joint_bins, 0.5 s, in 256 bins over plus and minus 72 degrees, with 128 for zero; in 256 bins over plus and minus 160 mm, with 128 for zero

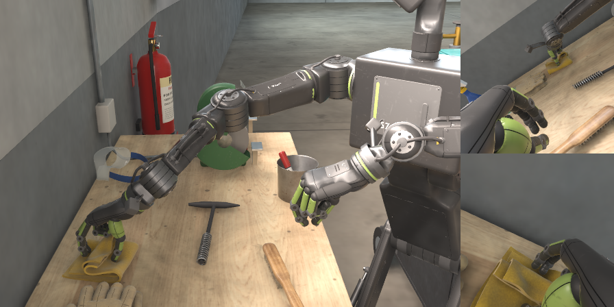R joints 81 27 -99 43 45 -61 93, 717 -376 30, 19 -7 -98, 55 -82 17, 50, tips 15 15 124, 24 80 125, 6 79 125, -10 40 66, -21 39 60. L joints 106 41 -105 109 82 -34 32, 497 26 183, 5 -23 -97, -69 70 -20, 6, tips 15 -36 125, 24 -57 125, 6 -57 125, -10 -40 66, -22 -39 60. Torso joints 469. Camera 1171 486 648, -66 -65 -38, -70 71 -2

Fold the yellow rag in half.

129 143 128 145 127 129 123 135 128 127 128 128 128 128 128 128 128 128 128 128 128 128 128 128 128 128 128 128 128 128 16 128 128 128 128 128 128 128 128 128 128 128 128 128 128 128 128
